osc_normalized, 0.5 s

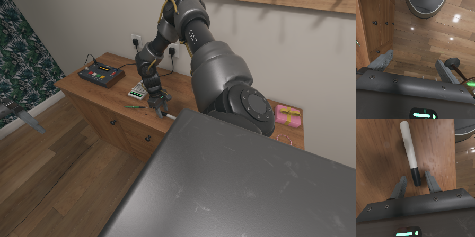R 395 -500 18, -21 0 -98, 0 100 0, 48. L 457 -35 341, 0 0 -100, 0 100 0, 110. Camera 85 -69 611, 28 -56 -78, -89 -45 0

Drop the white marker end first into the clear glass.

[0.000, 0.000, -0.019, 0.000, 0.000, 0.000, 0.85, 0.000, 0.000, 0.000, 0.000, 0.000, 0.000, -1.00]
